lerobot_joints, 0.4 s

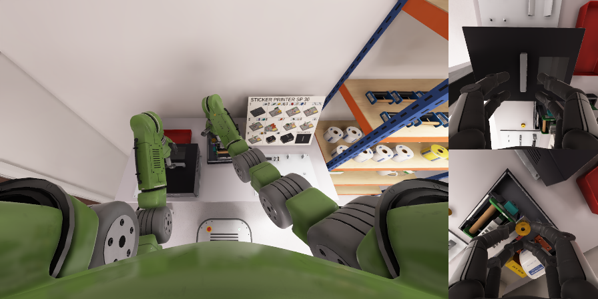R joints -26 38 8 52 138 121 113, 582 51 114, 0 0 -100, 62 79 0, 20, tips 18 -18 147, 18 18 147, -18 5 146, -18 -7 146. L joints 10 -38 82 69 119 149 -70, 413 255 188, 0 0 -100, 100 0 0, 46, tips 18 31 147, 18 -31 146, -18 -31 147, -18 31 146. Torso joints 845. Base. Head 0 60. Camera 100 2 824, 50 0 -87, 0 -100 0
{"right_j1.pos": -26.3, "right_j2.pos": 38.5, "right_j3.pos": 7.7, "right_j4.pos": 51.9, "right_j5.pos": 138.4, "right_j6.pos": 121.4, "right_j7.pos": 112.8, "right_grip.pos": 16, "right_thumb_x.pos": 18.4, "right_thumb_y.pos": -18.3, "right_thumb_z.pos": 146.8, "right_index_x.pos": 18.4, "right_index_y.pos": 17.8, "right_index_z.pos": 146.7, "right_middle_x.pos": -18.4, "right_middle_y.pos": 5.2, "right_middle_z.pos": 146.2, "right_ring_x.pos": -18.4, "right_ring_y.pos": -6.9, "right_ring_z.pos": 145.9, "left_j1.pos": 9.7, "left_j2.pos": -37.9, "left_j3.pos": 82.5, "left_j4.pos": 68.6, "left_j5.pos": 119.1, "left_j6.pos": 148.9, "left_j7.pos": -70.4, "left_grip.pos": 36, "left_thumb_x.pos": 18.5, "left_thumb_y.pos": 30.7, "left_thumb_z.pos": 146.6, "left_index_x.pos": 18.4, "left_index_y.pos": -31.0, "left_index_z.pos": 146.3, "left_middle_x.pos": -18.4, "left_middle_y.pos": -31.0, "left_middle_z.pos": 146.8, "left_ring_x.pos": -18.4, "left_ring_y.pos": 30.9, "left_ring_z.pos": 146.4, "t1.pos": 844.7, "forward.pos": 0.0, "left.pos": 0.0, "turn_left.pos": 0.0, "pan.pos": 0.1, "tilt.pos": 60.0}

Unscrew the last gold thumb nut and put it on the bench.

{"right_j1.pos": -26.6, "right_j2.pos": 39.1, "right_j3.pos": 8.1, "right_j4.pos": 50.5, "right_j5.pos": 138.6, "right_j6.pos": 120.9, "right_j7.pos": 103.5, "right_grip.pos": 4, "right_thumb_x.pos": 18.4, "right_thumb_y.pos": -11.3, "right_thumb_z.pos": 144.8, "right_index_x.pos": 18.4, "right_index_y.pos": 8.8, "right_index_z.pos": 143.5, "right_middle_x.pos": -18.4, "right_middle_y.pos": -1.7, "right_middle_z.pos": 143.6, "right_ring_x.pos": -18.4, "right_ring_y.pos": -0.8, "right_ring_z.pos": 143.2, "left_j1.pos": 9.7, "left_j2.pos": -38.0, "left_j3.pos": 82.5, "left_j4.pos": 68.6, "left_j5.pos": 119.1, "left_j6.pos": 148.9, "left_j7.pos": -70.4, "left_grip.pos": 37, "left_thumb_x.pos": 18.5, "left_thumb_y.pos": 30.9, "left_thumb_z.pos": 146.6, "left_index_x.pos": 18.4, "left_index_y.pos": -31.9, "left_index_z.pos": 146.0, "left_middle_x.pos": -18.4, "left_middle_y.pos": -31.7, "left_middle_z.pos": 146.5, "left_ring_x.pos": -18.4, "left_ring_y.pos": 31.2, "left_ring_z.pos": 146.1, "t1.pos": 844.7, "forward.pos": -0.1, "left.pos": 0.1, "turn_left.pos": 0.0, "pan.pos": 0.1, "tilt.pos": 60.0}
